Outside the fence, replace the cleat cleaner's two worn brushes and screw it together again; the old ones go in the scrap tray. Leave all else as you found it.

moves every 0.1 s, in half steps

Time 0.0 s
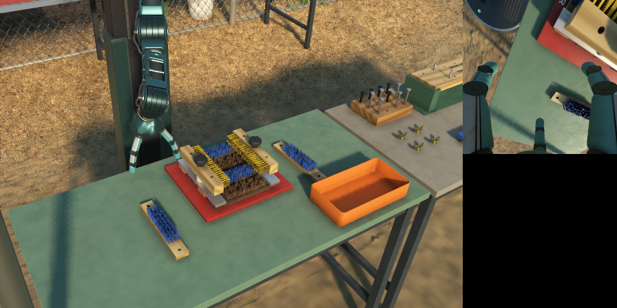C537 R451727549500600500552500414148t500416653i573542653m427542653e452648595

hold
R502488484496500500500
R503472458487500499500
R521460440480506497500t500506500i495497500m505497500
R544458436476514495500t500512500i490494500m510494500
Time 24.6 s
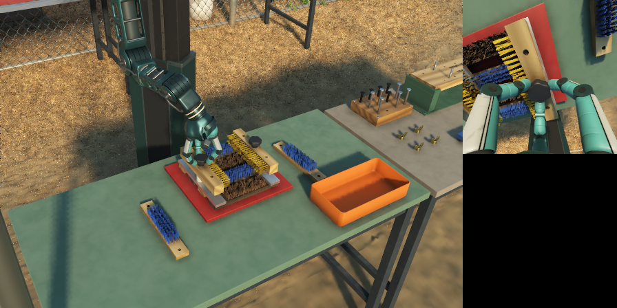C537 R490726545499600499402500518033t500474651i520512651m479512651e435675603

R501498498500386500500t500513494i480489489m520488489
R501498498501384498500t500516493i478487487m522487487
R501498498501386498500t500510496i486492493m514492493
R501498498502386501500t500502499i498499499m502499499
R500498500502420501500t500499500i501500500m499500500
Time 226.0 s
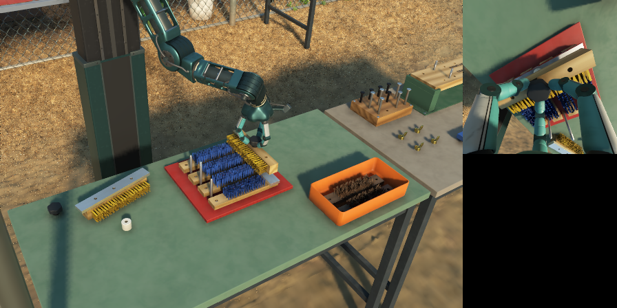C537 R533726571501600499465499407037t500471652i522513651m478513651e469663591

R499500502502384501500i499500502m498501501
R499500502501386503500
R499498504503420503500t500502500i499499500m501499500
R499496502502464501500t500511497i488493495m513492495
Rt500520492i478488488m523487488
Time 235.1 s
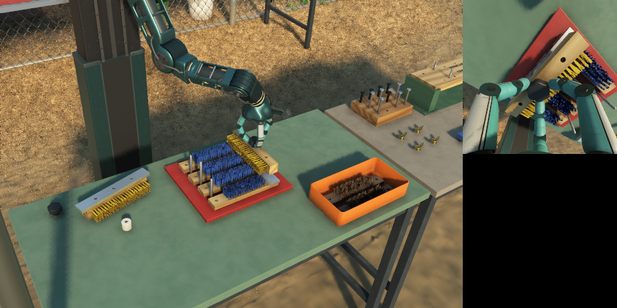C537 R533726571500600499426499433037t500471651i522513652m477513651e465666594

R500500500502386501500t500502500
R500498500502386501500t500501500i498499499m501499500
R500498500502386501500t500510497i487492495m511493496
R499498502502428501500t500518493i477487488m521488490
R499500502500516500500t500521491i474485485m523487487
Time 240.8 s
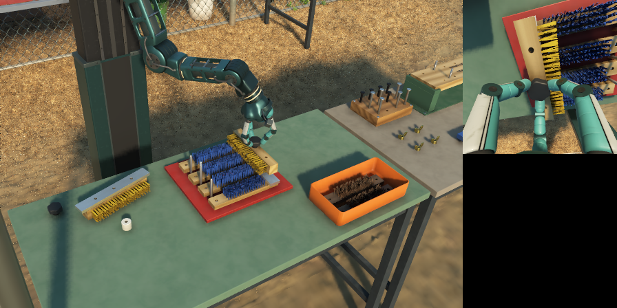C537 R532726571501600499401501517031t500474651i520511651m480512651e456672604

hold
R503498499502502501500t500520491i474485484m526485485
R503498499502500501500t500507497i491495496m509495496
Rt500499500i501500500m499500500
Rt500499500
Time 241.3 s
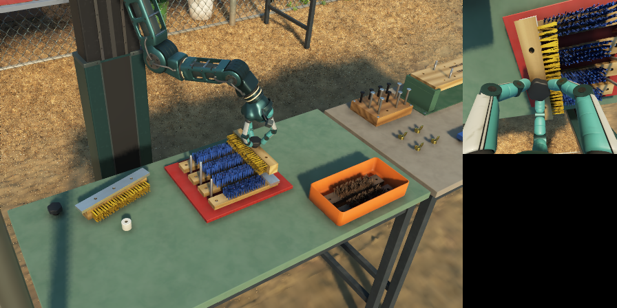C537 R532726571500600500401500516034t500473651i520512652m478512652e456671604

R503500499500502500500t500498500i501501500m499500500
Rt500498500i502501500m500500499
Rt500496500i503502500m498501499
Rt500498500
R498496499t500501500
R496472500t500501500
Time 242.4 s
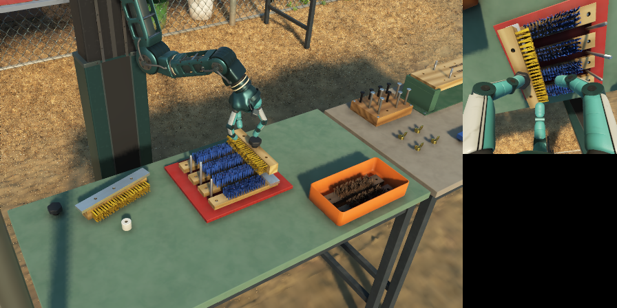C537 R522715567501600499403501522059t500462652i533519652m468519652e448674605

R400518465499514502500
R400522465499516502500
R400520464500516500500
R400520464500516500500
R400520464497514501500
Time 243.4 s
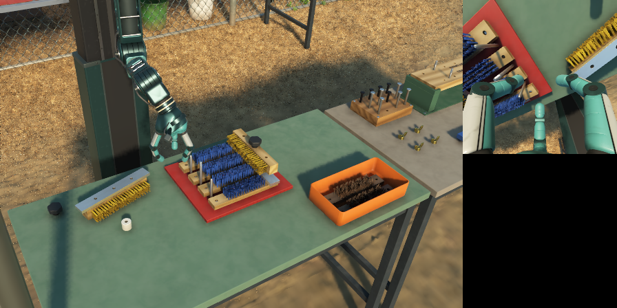C537 R466725547502600499413502550063t500460652i534520652m466520652e430676618

R400518464499516502500
R400520464499516502500
R400520464499516502500
R400520464500516500500
R402522464500514500500
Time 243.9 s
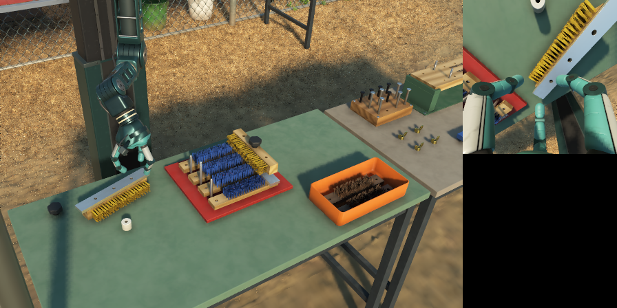C537 R440731537503600499421503562063t500460652i534520652m466520652e430676614

R406524466497514501500
R427536474499512502500
R455544485499508502500
R479532492
hold
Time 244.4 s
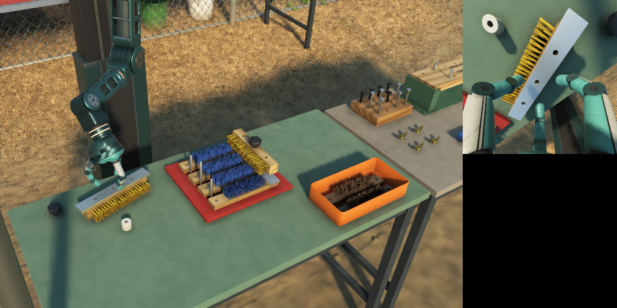C537 R423740531503600498427503568063t500460652i534520652m466520652e428676607

hold
R502500501
hold
hold
hold
hold
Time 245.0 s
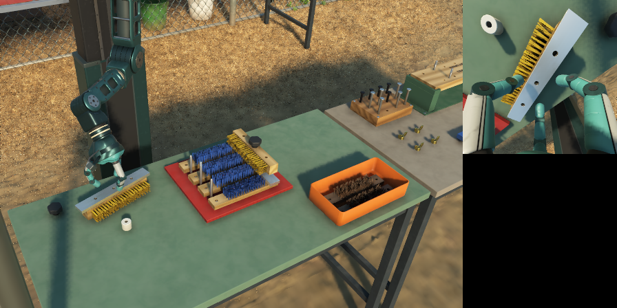C537 R423740531502600498427503568063t500460652i534520652m466520652e428676607

R500514500
R500530500500498500500t500502500i498499500m502499500
R500532500t500508500i493496500m507496500
R500526500t500502500i499499500m501500500
R500516500t500505499i494496499m506496499
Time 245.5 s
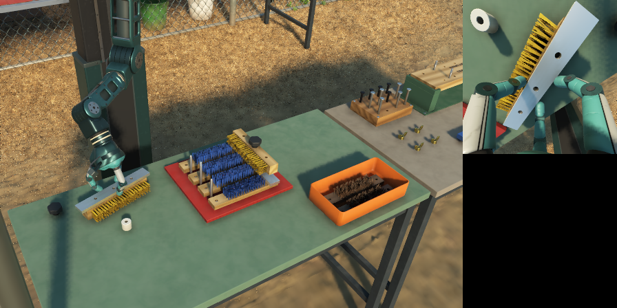C537 R423746531502600498426503568054t500465652i531518652m470518652e427676606

Rt500510497i487492496m513492496
Rt500516495i480488492m520488492
Ri483490493m517490493
R500502500502500501500t500517495i488493495m512493495
Rt500517495i488493496m512493495
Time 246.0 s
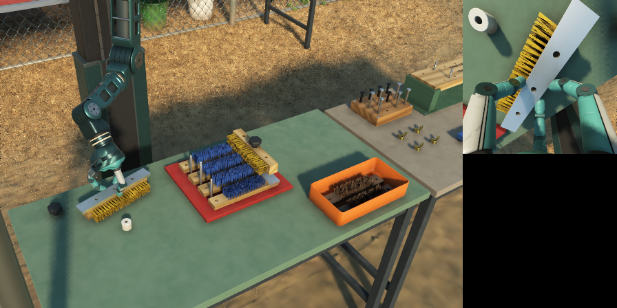C537 R423746531502600498426503568039t500465652i521512649m479512649e427676606

hold
Ri489494496
R501502503
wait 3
R504472501
R510440502502494501500
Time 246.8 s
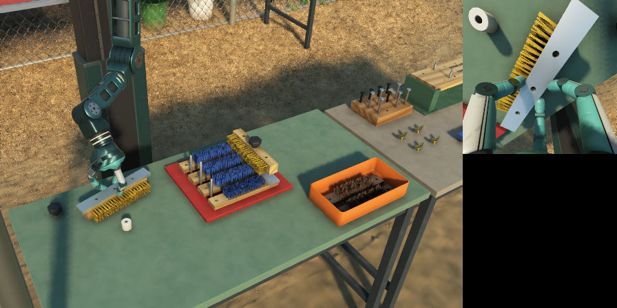C537 R423746531502600498426503568037t500464652i520511649m481511649e428676607

R535426505500480500500
R562432511498464499500
R582452517499452497500
R590472518501448498500
R592484516501446498500
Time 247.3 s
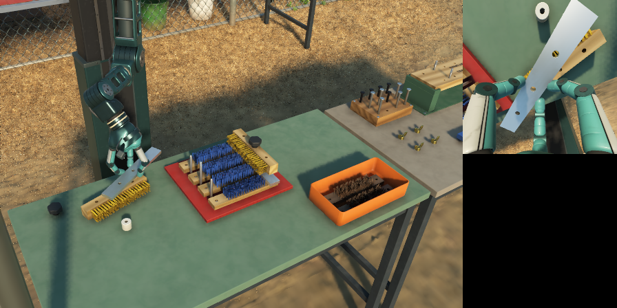C537 R437730534503600498410503544037t500464653i519511649m481511649e430676608

R593484515500446496500
R593484515500446496500
R592484516501446496500
R594484517501444496500
R593482515500446496500
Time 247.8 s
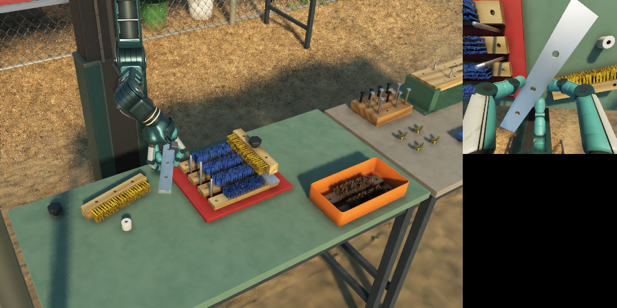C537 R465726539505600501401505490037t500464653i519511649m481511649e433675601

R592484516501446496500
R590486516501448496500
R577492513501456498500
R560498510501466498500
R533500509501480498500
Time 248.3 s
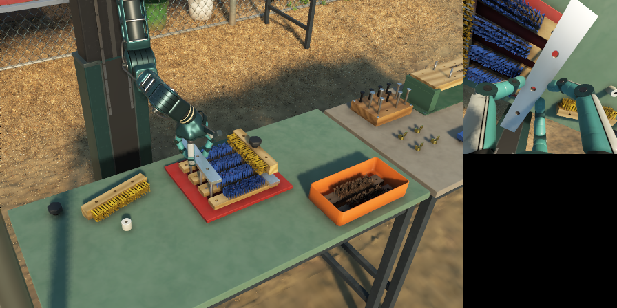C537 R486724543505600503414506450037t500464653i519511649m481511649e441672592

R510498502
hold
hold
hold
hold
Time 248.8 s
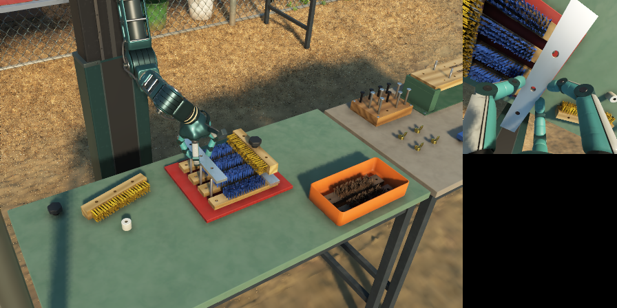C537 R488724543506600504416507447037t500464653i519511649m481511649e442672591

hold
hold
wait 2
R499500502
hold
hold
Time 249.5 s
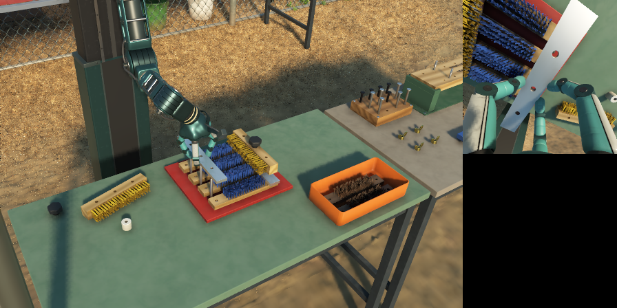C537 R488724543506600504415507447037t500464653i519511649m481511649e442672592

hold
R498504499501500496500
R497510497502500494500
R497510497
R498506499
R500506500
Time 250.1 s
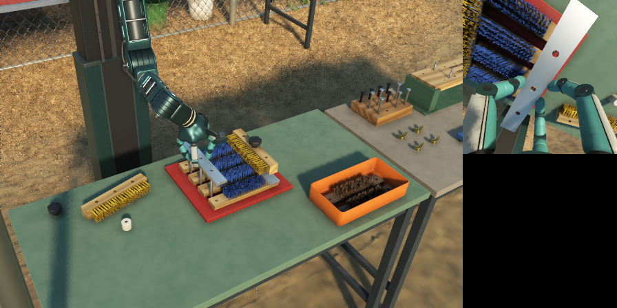C537 R487726543508600504416509447037t500464653i519511649m481511649e441672591

R499512502
R499516502
R499520502
R500522500
R500520500
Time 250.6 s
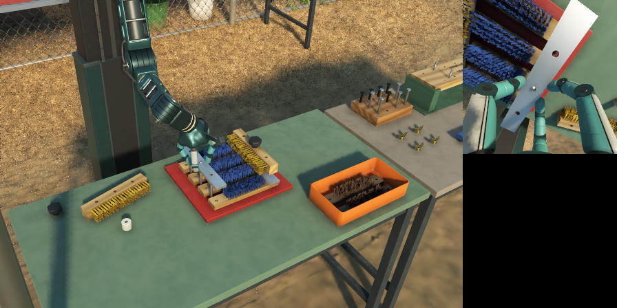C537 R487731543508600505416509447037t500464653i519511649m481511649e441672591

R500512500
R500502500
hold
hold
R500522500
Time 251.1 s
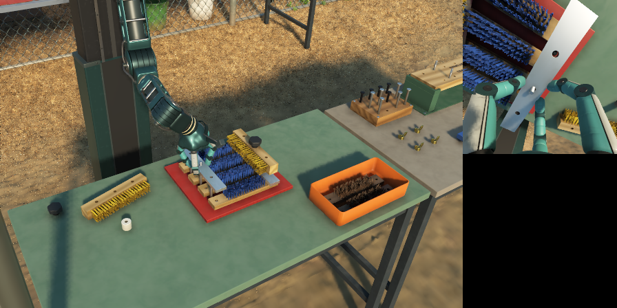C537 R487733543508600504416509447036t500464653i519511649m481511649e441672591

R500546500
R500558500
R500556500
R500544500
R500528500m509495496
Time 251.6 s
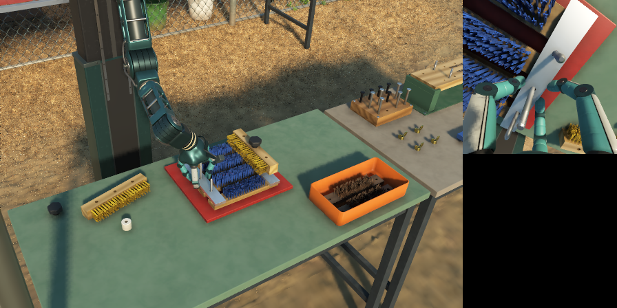C537 R487746543508600505416509447036t500464653i519511649m481511649e443671589

R502512501t500513496i497498498m503498499
R505504504t500504498i508505502m492505502
Rt500497500i516509504m485509504
Rt500496500i517510504m483510504
Rt500496500i517510504m482510504
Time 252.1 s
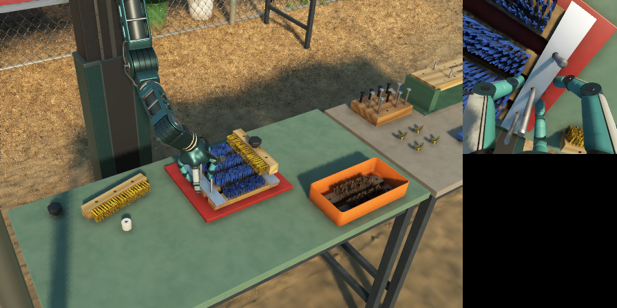C537 R488747542508600504416509447054t500461653i532519652m475515650e443670588

Ri507504501m482510504
Ri501501500m492505502
Rt500501500i498499500m501500500
Rt500501500m504498499
R500498500
R500498500m502499500
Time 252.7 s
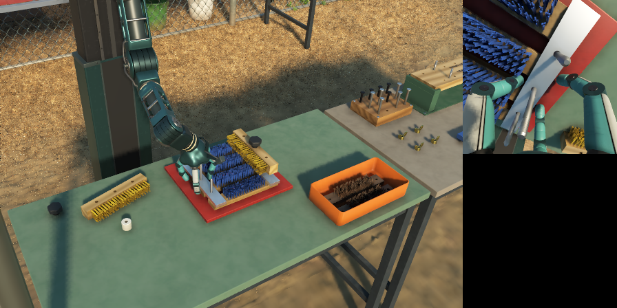C537 R488748543508600504416509447065t500460652i535520653m464521652e443671588

hold
hold
R500470500
R500440500
R500416500
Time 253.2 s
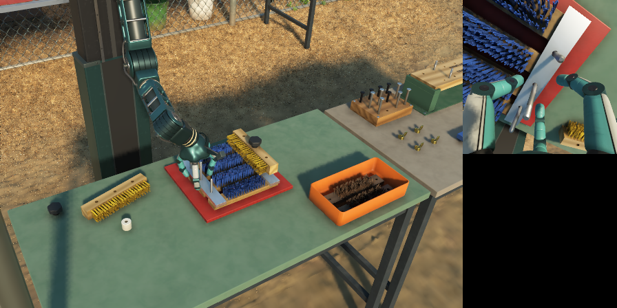C537 R488742543508600504416509447064t500460652i535520653m465520653e442671590

R496408499500502500500
R481414484500514500500
R461434468499528502500t500503500i497498500m503498500
R445470453500540504500t500508500i492495500m508496500
R434500442500548504500t500506500i495497500m505497500
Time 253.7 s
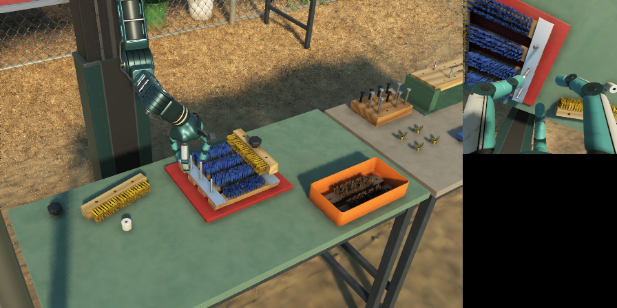C537 R481723537508600502407508463058t500463652i532519653m467519653e439672592

R430516438500550504500t500505499i493496498m507496498
R431520439499550504500t500502500i498499500m502499500
R431520441499552504500t500504500i496498500m504498500
R431520441500552504500m503498501
R431520439500550506500i497498499m503498499
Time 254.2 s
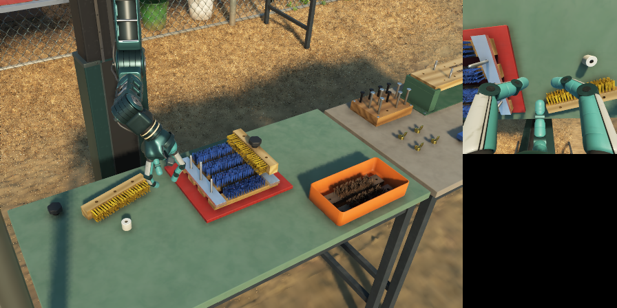C537 R462728521505600500401505510044t500470652i526515653m474515652e434671588

R430520436500550506500t500508498i489494496m510494496
R430520438500552504500t500502500i497498499m503498499
R431520439500550504500t500506498i493496498m508496498
R436534445500548504500t500497501i505503502m496503502
R444548450500542504500
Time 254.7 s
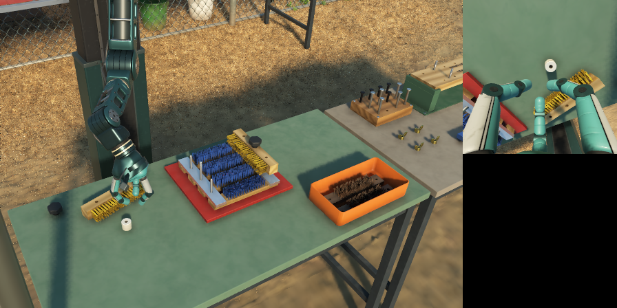C537 R444735504501600500415501553029t500475651i519511650m481511650e430668579

R463558468499528502500
R484556485499512502500
R495536496
hold
R502500501498500499500
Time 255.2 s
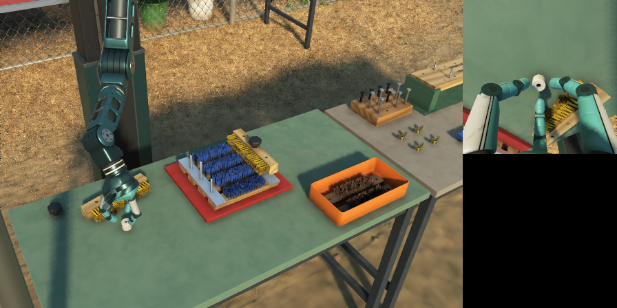C537 R438745500500600501423499564039t500472652i524514652m476514652e428664573

hold
hold
hold
R500500500
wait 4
R503500499
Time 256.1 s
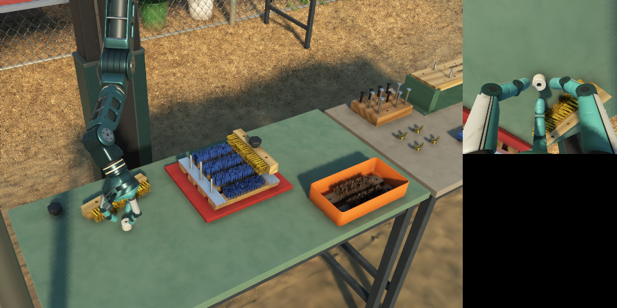C537 R439745500500600500423500564039t500472652i524514652m476514652e428665573

hold
hold
hold
R502518501
R502534501t500502500i498499500m502499500
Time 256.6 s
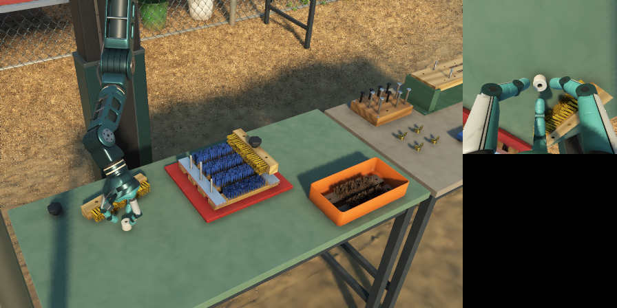C537 R439746500500600500423500564039t500472652i524514652m476514652e428664572

R502536501t500508500i493496500m506496500
R500528500t500504500i498499500m502499500
R500518500t500504499i495497498m505497498
Rt500501500i499499500m501499500
Rt500504501i497498501m503498501
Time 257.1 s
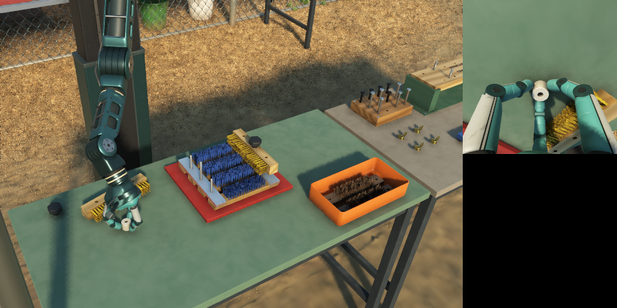C537 R439753500500600500423500564029t500478652i520511651m480511651e428661568

Rt500503501i498499501
R499500502t500504500i496498500m503498500
Rt500502499i497499499
Rt500505498i493496497m506496497
Rt500508496i490494495m510494495
